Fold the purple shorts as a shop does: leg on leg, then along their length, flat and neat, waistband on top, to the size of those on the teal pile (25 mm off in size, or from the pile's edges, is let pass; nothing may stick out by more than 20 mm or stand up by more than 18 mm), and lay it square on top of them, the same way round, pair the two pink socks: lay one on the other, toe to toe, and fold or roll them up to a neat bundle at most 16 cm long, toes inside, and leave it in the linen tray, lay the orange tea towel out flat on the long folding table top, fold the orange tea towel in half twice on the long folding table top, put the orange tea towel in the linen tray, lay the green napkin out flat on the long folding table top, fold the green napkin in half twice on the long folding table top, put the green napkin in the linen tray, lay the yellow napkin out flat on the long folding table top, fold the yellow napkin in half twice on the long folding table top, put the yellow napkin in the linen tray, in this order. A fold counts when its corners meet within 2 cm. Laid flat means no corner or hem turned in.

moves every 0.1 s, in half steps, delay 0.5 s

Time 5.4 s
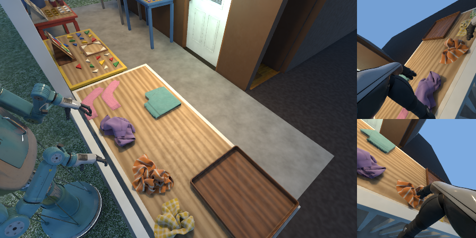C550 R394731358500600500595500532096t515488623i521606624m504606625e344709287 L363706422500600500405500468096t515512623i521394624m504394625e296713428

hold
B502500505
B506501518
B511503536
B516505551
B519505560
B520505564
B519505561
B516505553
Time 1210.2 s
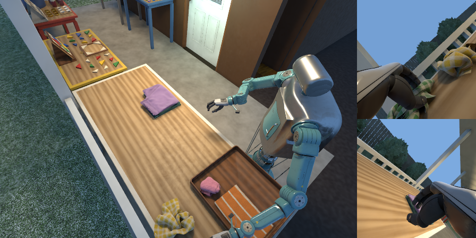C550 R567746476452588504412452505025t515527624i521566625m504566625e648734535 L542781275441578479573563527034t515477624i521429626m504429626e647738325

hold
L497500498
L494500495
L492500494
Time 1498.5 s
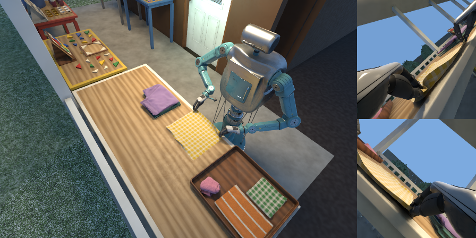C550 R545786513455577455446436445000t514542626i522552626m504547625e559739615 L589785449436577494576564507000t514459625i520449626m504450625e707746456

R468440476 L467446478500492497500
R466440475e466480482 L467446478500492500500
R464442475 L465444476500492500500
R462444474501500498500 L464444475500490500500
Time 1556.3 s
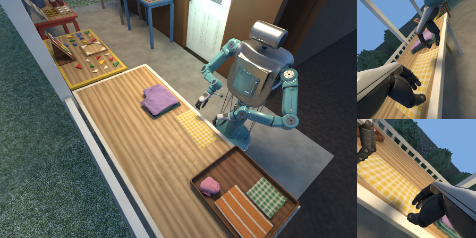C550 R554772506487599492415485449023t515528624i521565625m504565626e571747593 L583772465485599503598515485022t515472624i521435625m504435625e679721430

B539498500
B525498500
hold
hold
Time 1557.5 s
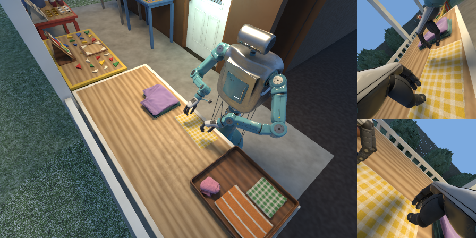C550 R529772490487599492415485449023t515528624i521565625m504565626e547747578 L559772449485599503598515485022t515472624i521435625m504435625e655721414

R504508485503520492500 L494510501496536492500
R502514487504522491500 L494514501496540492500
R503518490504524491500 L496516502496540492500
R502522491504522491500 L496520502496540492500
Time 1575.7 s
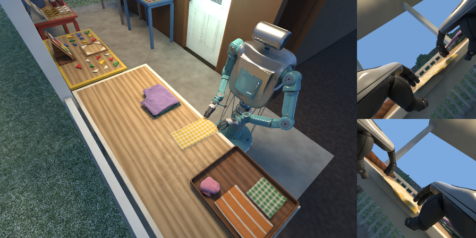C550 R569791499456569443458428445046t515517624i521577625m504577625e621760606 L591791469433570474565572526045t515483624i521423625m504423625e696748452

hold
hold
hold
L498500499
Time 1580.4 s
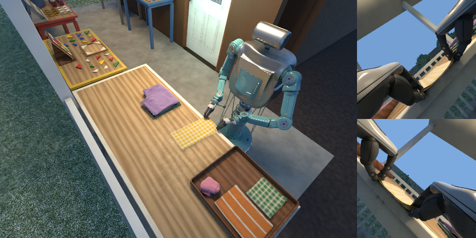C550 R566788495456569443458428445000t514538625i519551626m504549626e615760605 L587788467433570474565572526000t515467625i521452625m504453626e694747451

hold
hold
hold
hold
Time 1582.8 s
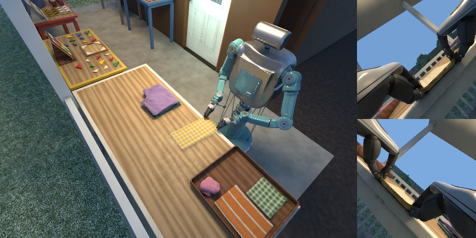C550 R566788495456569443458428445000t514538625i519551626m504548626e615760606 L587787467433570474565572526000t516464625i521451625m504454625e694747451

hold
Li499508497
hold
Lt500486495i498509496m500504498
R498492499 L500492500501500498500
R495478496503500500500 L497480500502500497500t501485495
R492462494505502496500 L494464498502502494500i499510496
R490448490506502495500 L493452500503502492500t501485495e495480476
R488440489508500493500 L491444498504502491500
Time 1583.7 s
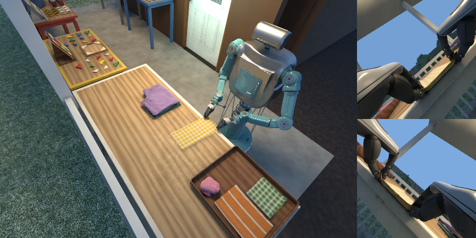C550 R566788495456569443458428445000t514538625i519551626m504548626e615760606 L587787467433570474565572526000t516464625i522452625m504454625e694747451

R486438489510500493500 L488440496504500488500t501484495i498510496
R484440488512500491500 L483438490504500488500
R480442483512500491500e428484476 L478438486504500488500m501504498e470472470
R480448483509498492500 L478446486506500489500t501483494i499511495
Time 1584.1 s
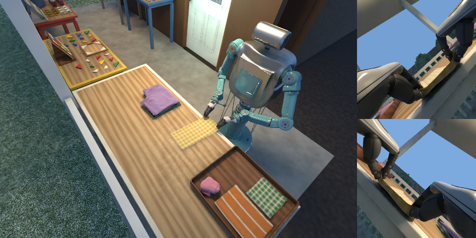C550 R565781494457572446456431443000t514538625i519551626m504548626e610759606 L586780467436573475568569526000t516464625i522452625m504454625e694745448

R485458486508498493500 L483460490504500491500
R493474492 L490474493502500494500
L495488496t501482494m500505497
R498496499 Li498512495
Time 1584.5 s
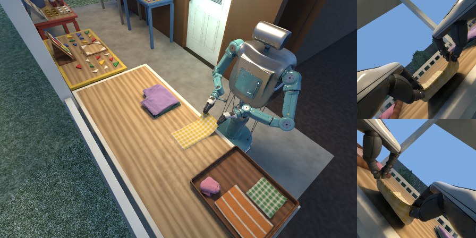C550 R562769492461578452452438438000t514538625i519551626m504548626e596756603 L583768465442578478573562528000t515464625i520452625m504454625e690740442

hold
hold
hold
R495488496502500497500 L494486495501500498500
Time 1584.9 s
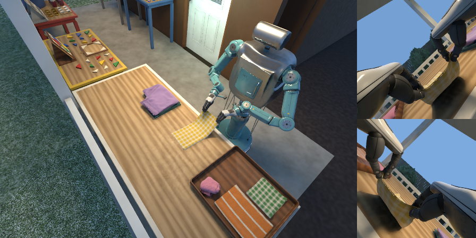C550 R560763490464581454451441436000t514538625i519551626m504548626e590754600 L581762464446582479576558530000t515464625i521452625m504454625e686737439

R490472490506500495500 L486472489502500494500
R484454485509500494500 L478454486504500491500
R480444483510500493500 L476446485504500488500e460464477
R480438483512500491500 L476440485504500488500
R482436484510500490500 L476440485505500486500
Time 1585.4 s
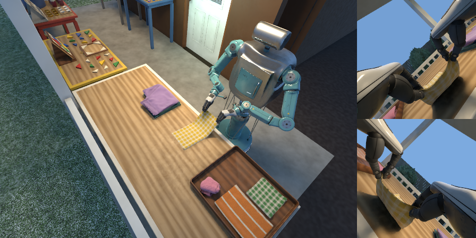C550 R560763490464581454450442436000t514538625i519551626m504548626e589754599 L580762464446582479576558530000t515464625i520452625m504454625e686736439

R484436485510500490500 L480438487505500486500
R484436488512500491500 L481436488504500488500
R486436492510500493500e461462453 L483434490506500489500e461454485
R488434493509500494500 L483434490506500489500
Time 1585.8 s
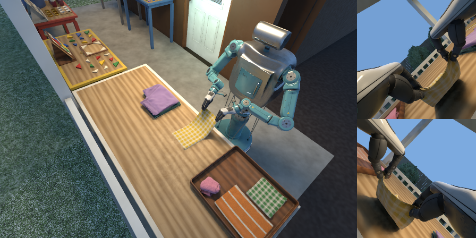C550 R556753487468586459448448432000t514538625i519551626m504548626e581750590 L576752461452586481580552531000t515464625i520452625m504454625e678730435

R486436492508500493500 L486434489504500491500
R487436488509500492500 L487438490503500490500
R490436490510500493500 L492436491503500490500
R496434495509500494500 L495434494504500491500
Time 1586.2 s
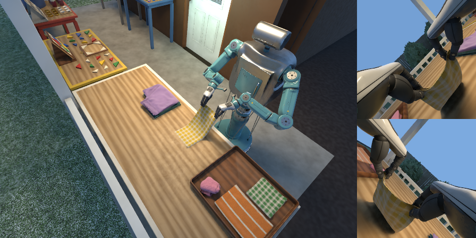C550 R553740484474590466444457429000t514538625i519551626m504548626e573743580 L572740458460590485584543533000t515464625i520452625m504454625e670721432

R500432500505500496500 L501432498503500492500
R505426504502500497500e470444470 L508428506502500494500e478452496
R511424506502500497500e464432478 L514426511
R516426509504500498500e464428481 L516430512501498496500
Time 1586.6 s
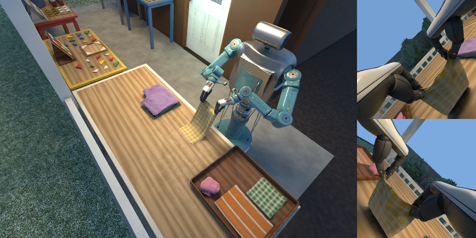C550 R551727483479594472443465426000t514538625i519551626m504548626e567735569 L570726456467593487587536534000t515464625i520452625m504454625e663713430

R519442514504500498500e471440488 L519446514
R523460520504500498500 L521460518502500497500
R532478527502500497500e482468507 L531476526502500497500
R546488532502500497500e478466519 L544488531501500496500
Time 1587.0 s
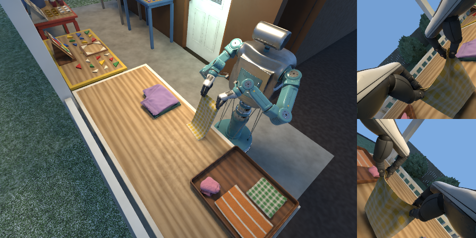C550 R551712483481595476442469425000t514538625i519551626m504548626e561723563 L570712456471595489589531534000t515464625i520452625m504454625e658703429

R553496540e476464522 L552496537
R556500542502500497500e479464522 L554500538
R554512541e482468521 L550510540502500497500e508482493
R551524536504500498500e485472524 L545520539502500494500e513468490
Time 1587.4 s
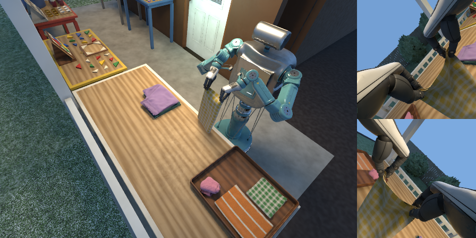C550 R556701486483596478441472424000t514538625i519551626m504548626e556713561 L575701460473596490589528535000t515464625i520452625m504454625e656698429

R538540526504500498500e488486526 L536536529e516478489
R522546517e490496530 L524546518502500497500
R508544509502498497500e490498530 L511546508
R503534502e491494526 L504536505
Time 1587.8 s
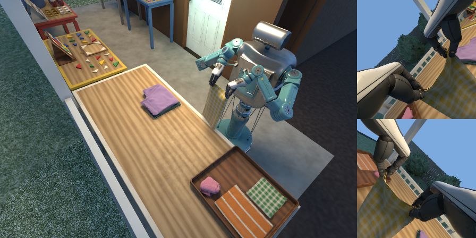C550 R567700495484596479441474424000t514538625i519551626m504548626e552706566 L586700468475596490590527535000t515464625i520452625m504454625e657696428

R502520501 L500520503
hold
hold
hold
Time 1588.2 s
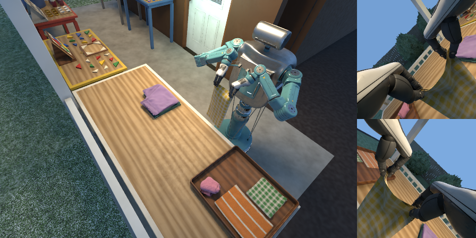C550 R574709500485597481441475423000t514538625i519551626m504548626e549704572 L592708473477597491590524536000t515464625i520452625m504454625e660696427

hold
hold
hold
hold
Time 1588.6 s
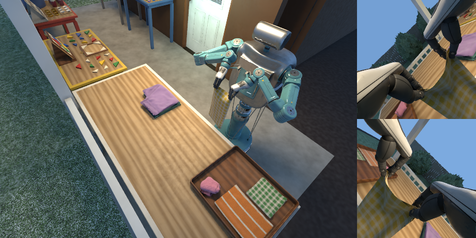C550 R574712500485597481441476423000t514538625i519551626m504548626e549704574 L593712474477597492590524536000t515464625i520452625m504454625e660697427

hold
hold
hold
hold
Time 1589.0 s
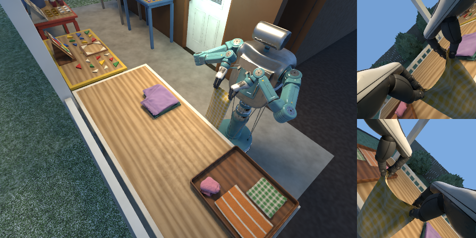C550 R574712500486597481441476423000t514538625i519551626m504548626e549704574 L593712473477597492590524536000t515464625i520452625m504454625e660697427

hold
hold
R498500499 L498500499
R490500493e496490505 L494502495
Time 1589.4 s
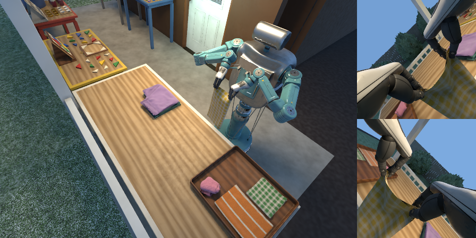C550 R574712500486597481441476423000t514538625i519551626m504548626e549704574 L593712473477597492590524536000t515464625i520452625m504454625e660697427

R481502488e493482512 L486502489
R469502482500502500500e491478516 L478502483
R464502475 L470502477498500499500
R460504473 L466504475
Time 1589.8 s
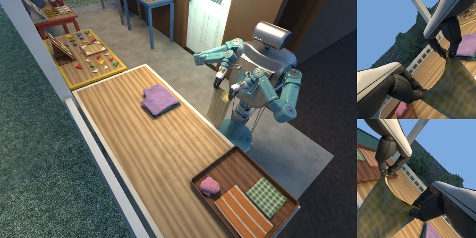C550 R574712500486597481441476423000t514538625i519551626m504548626e549704574 L593712473477597492590524536000t515464625i520452625m504454625e660697427

R460506473 L463504472
R460508473 L464506471
R459506471 L463506469e504500498
R460508470499500502500 L461508468500500503500
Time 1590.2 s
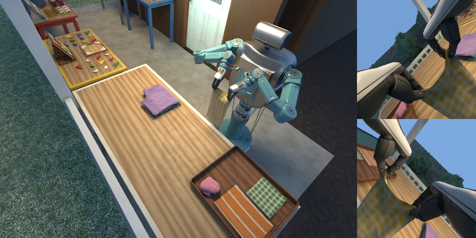C550 R569713497485597482440476423000t514538625i519551626m504548626e547701576 L589712471478597492590524535000t515464625i520452625m504454625e661697427

R460508470 L461508468
R462512471497500500500 L460510470499500502500
R463512469 L460512473
R464516471 L464518475499500502500
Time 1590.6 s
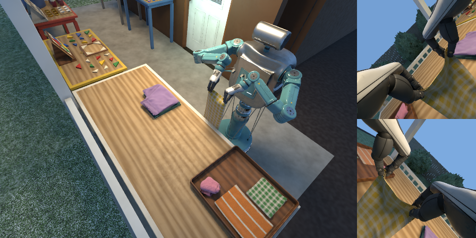C550 R561714491486597482440477423000t514538625i519551626m504548626e547701577 L582713465478597491591523535000t515464625i520452625m504454625e661698427

R466518472498500503500 L468520473499500504500
R469520472 L468522473
R470522473496500502500 L468524473
R469524474 L466526475498500503500
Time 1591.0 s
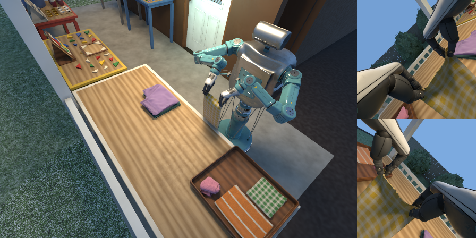C550 R553716485485597481440476423000t514538625i519551626m504548626e548702576 L573715459477597491590524535000t515464625i520452625m504454625e659699428

R470528477 L467528478e495508504
R470530477498500503500 L470530480499500504500
R470532477 L471532478499500504500
R470534480496500502500 L471534478
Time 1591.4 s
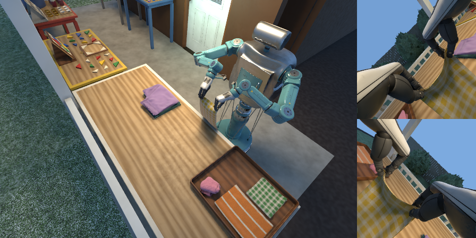C550 R546720479484597480441474424000t514538625i519551626m504548626e549704574 L566720453476597491590526535000t515464625i520452625m504454625e659701429

R469534482496500502500 L470532477498500503500
R470534480496500502500 L470532480
R471532478498500503500 L471534478499500504500
R473534480498500503500 L471532478499500504500
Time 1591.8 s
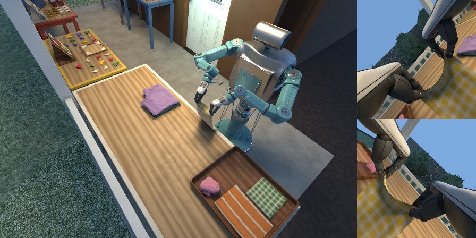C550 R539726474483596479441473424000t514538625i519551626m504548626e550707572 L559726448474596490590528535000t515464625i520452625m504454625e657704430

R472534481496500502500 L473532480499500504500
R470532480496500502500 L472532481
R468532479498500503500 L471534478499500504500
R467530478496500505500 L470532477498500506500
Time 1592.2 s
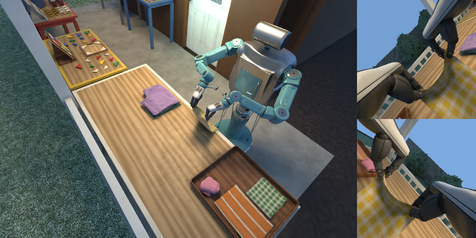C550 R533733469482595476441470425000t514538625i519551626m504548626e552710570 L553732444473596489589530534000t515464625i520452625m504454625e655707432

R465526476495500504500 L469528474496500505500
R465520476495500504500 L466522475496500505500e479498514
R466514475 L466516472498500506500
R474506478496500502500 L472508477
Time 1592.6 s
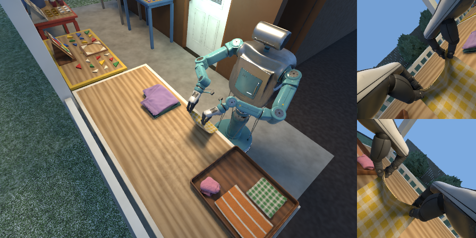C550 R526740465480595475442468425000t514538625i519551626m504548626e553713567 L547739440470595489588532534000t515464625i520452625m504454625e653710435

R482502484496500502500 L480504483
R490502493 L490500493499500502500
L497498498
hold
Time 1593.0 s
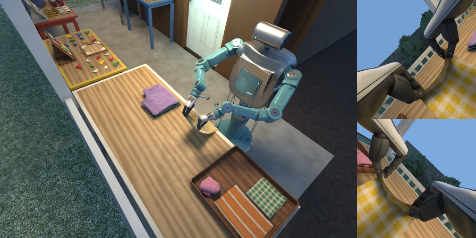C550 R519745460478594472443465426000t514538625i519551626m504548626e556713563 L540745434467594487587535533000t515464625i520452625m504454625e649710438

hold
hold
hold
hold
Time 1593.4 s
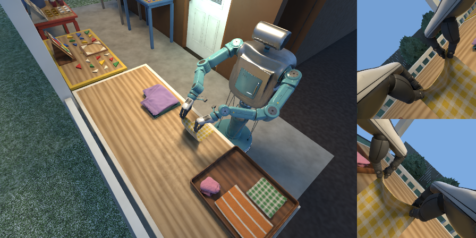C550 R516746457477593471443463427000t514538625i519551626m504548626e557713560 L536746431466593487587537533000t515464625i520452625m504454625e647710439

hold
hold
hold
R500502500 L500502500
R503512500499500502500 L503514500499498502500
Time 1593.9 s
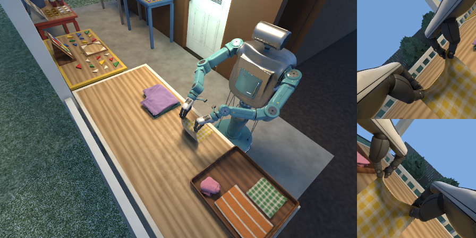C550 R516746457477593471443463427000t514538625i519551626m504548626e557713560 L536745431465593487587537533000t515464625i520452625m504454625e647710439

R504524501 L504526501499498504500
R509536504496500502500 L509536504499500504500
R511542508495500504500e505526516 L514540508498500506500
R517540518492500507500 L520538517497500508500
R525532526492500507500 L526532525497500510500
R532528531492500507500 L532526531497500510500
R535526534492500507500 L535524534496500509500
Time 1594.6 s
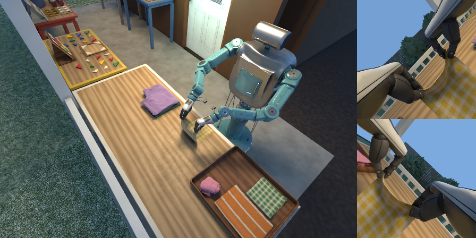C550 R517750457476592469443461427000t514538625i519551626m504548626e558716561 L537750431464592486586539534000t515464625i520452625m504454625e648713440

R533524535494500505500 L536522535497500508500
R535520537494500505500 L539522535497500508500e537532501
R535518534494500505500 L538518533497500508500
R536522532495500504500 L536520532497500508500
